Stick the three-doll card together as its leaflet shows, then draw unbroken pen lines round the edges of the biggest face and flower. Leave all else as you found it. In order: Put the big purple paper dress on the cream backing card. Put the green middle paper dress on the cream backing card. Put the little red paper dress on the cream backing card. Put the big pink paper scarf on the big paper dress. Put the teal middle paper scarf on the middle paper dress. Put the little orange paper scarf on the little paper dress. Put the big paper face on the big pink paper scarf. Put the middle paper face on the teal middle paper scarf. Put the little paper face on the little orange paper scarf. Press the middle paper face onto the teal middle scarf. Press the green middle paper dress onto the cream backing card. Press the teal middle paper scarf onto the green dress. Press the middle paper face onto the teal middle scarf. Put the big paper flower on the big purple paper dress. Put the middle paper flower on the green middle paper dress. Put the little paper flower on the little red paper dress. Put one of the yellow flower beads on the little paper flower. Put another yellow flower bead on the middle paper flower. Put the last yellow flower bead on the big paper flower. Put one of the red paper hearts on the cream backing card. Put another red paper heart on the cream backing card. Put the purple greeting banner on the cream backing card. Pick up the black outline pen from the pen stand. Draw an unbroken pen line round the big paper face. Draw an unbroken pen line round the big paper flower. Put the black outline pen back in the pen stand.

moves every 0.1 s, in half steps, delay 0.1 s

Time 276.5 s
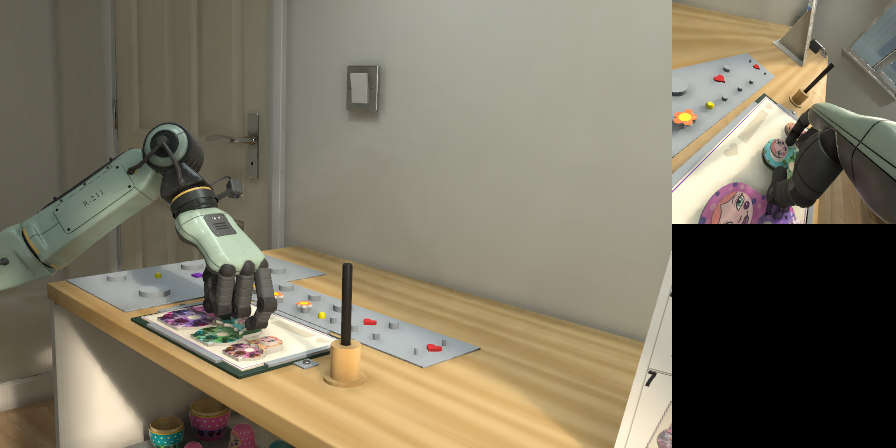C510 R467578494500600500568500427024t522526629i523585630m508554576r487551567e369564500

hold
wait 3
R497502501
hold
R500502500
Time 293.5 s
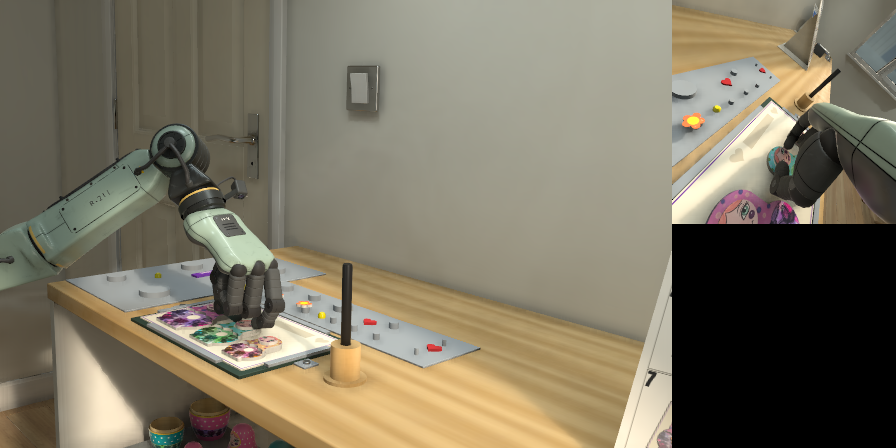C510 R470578495500600499570500429012t522534629i523578631m508554576r487552568e371563501

hold
R496500503500502500500
R496500503500502500500
hold
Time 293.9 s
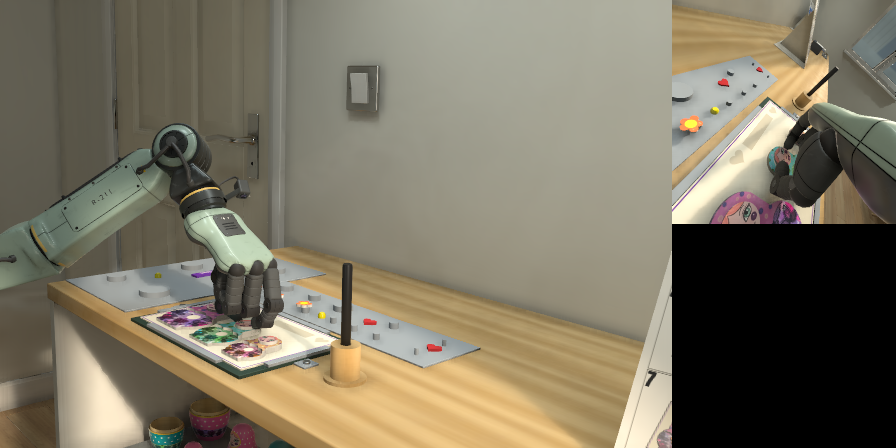C510 R470578496500600500568500427012t522534629i523578631m508554576r487552568e371562501

hold
hold
hold
R501500498
Rt500507497i501493497
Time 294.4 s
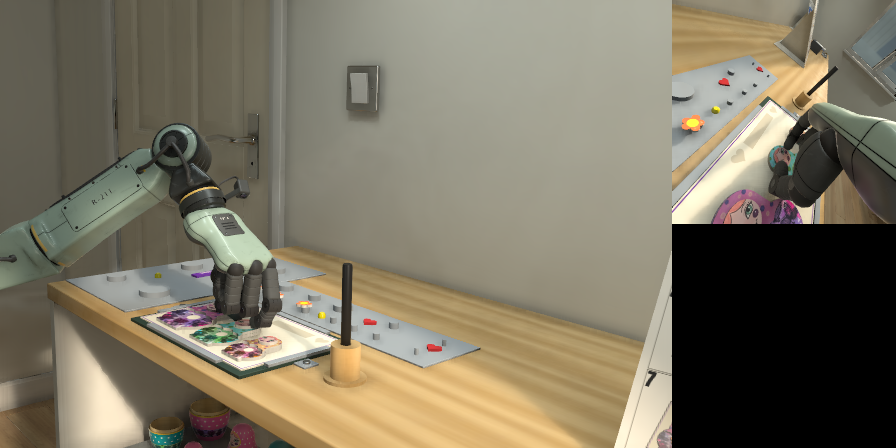C510 R469578496500600500568500427012t523534629i523577631m508554576r487552568e372562501

R500498500
Rt501506497i501494497
R500498500
R500498500t501505498i501495497
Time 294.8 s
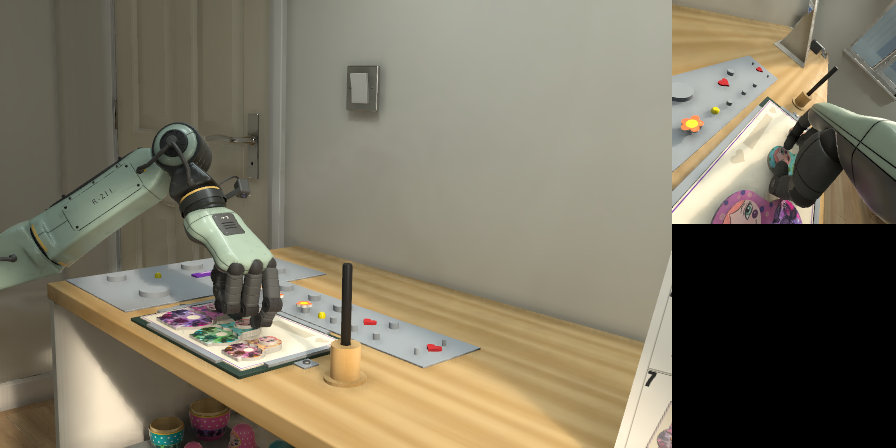C510 R469578496500600500568500427012t523534629i523577631m508554576r487552568e372562501

Rt500505498
Ri501495498
hold
hold
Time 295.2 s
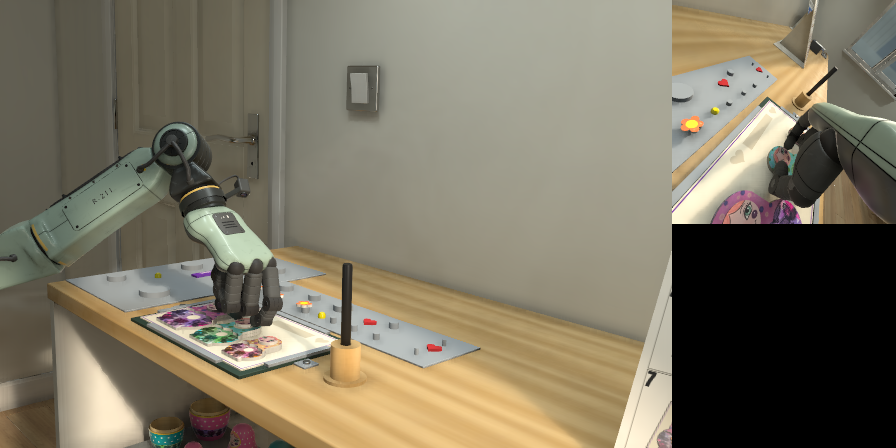C510 R469578496500600500568500427013t523534629i523577631m508554576r487552568e372562501

R500498500
R500496500
R500492500500502500500
R498490499500504500500
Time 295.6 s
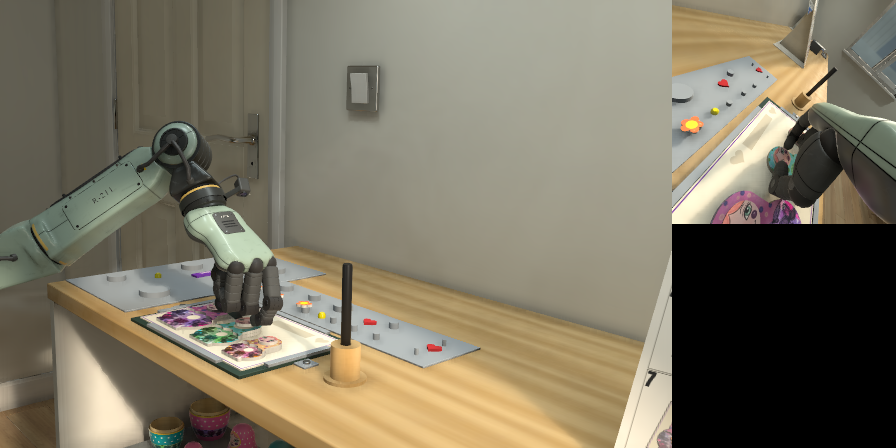C510 R469577496500600500568500427012t523534629i523577631m508554576r487552568e372562501

R498494499502512501500
R497498501502522501500
R499498502502526501500
R497498501501528503500
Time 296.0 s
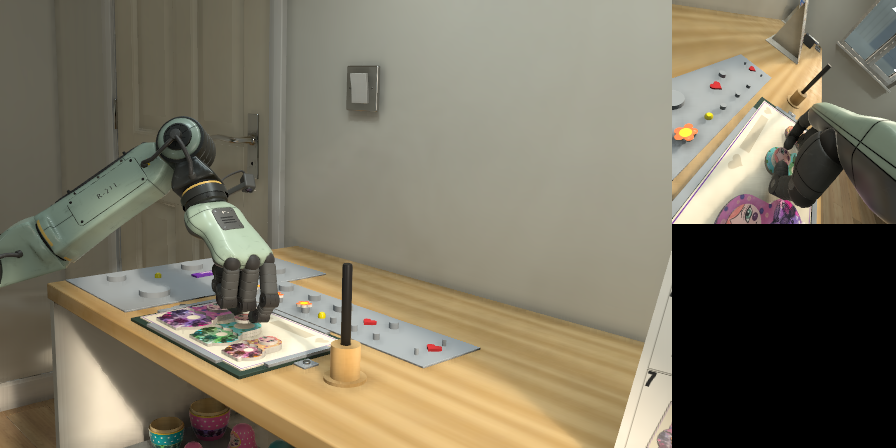C510 R469576496499600501558501419012t523534629i523577631m508554576r487552568e375560503

R496500500503528504500
R497500501504524502500
R497502501502518501500
R499502502500514500500
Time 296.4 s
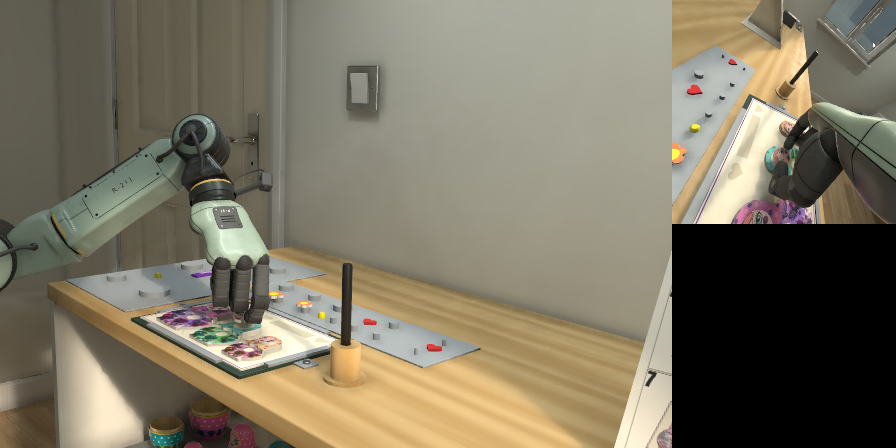C510 R468576496499600503542503409012t523534629i523577631m508554576r487552568e378558504

R499504502499508502500
R500506500
R501506498
R500504500
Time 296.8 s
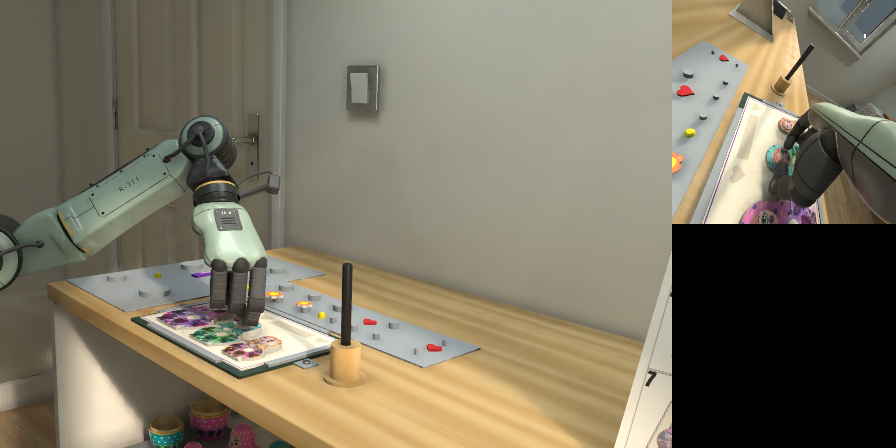C510 R468577496498600503537503407012t523534629i523577631m508554576r487552568e379558505

hold
hold
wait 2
R500502500
hold
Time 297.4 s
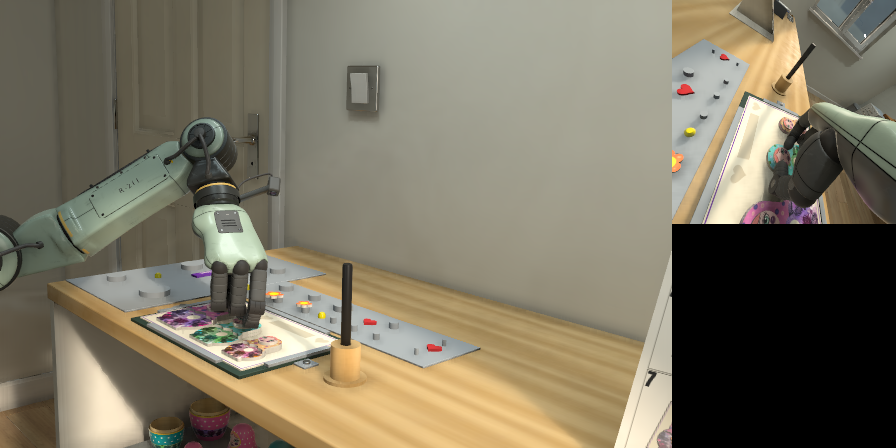C510 R468578497498600503537503407012t523534629i523577631m508554576r487552568e379558505

hold
R500500500
R500502500
hold
R500502500
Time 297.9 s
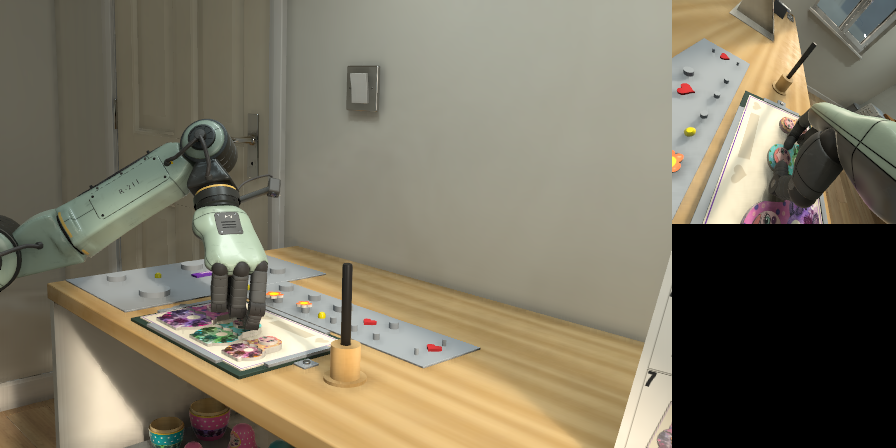C510 R468578497498600503537503407012t523534629i523577631m508554576r487552568e379558505

hold
R498502499
hold
R497504501
hold
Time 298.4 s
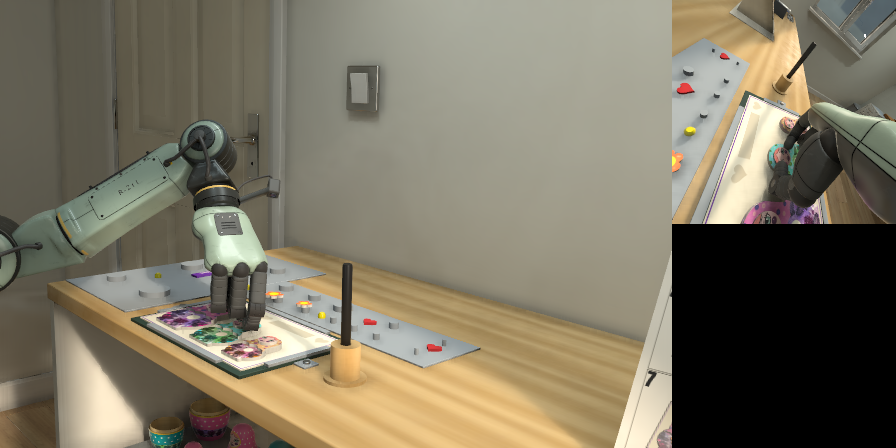C510 R468578497498600503537503407012t523534629i524577631m508554576r487552568e378558505

R500504500
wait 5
R500502500t499504499i500496499
Rt499503499i500497499m500500501r500499501
R498500499m500500503r500499502
Rt500502499m500499504r500499503
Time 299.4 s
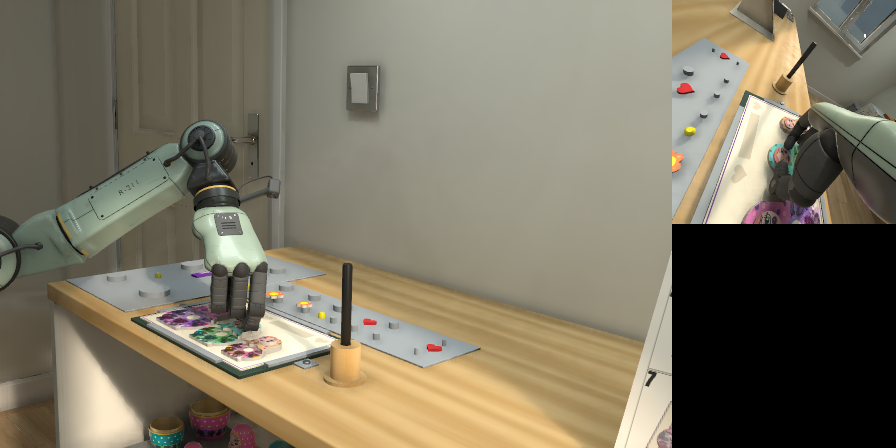C510 R468578496498600503537503407013t523534629i523577631m508554577r487551569e379558504

R498498499m500499504r500499503
Ri500498499r500499503
Rm500500502
R500498500m500500502r500499502
Rm500500502
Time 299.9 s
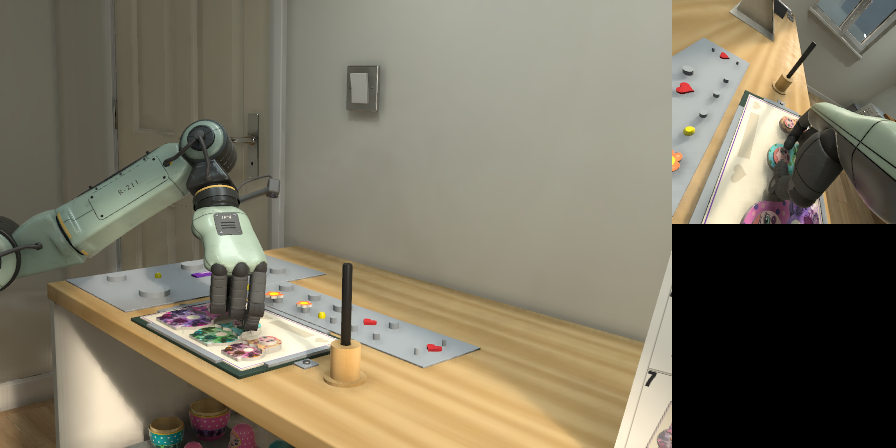C510 R468578496498600503537503407012t523534629i523577631m508553583r487549574e379558504

Rm500500502
Rr500500501
hold
Rt499501499i500499499
Rt500501500i500499500
Rt500499500i500501500r500500499
hold
Rt500498500i500502500
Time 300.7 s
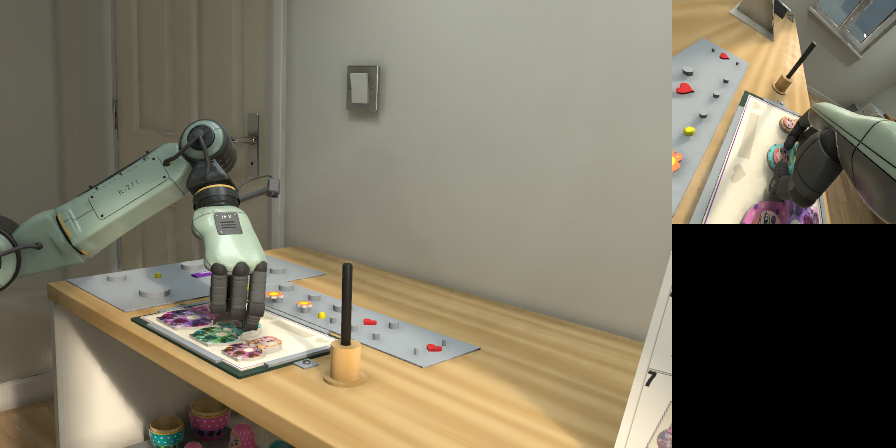C510 R468578496498600503537503407013t523533629i523578631m508553584r487549574e379558504

Rt500496500i500505500m500500502r500499503
Rt499497500i499504500m500500504r500499504
Rm500500504r500500505
Rm500500503
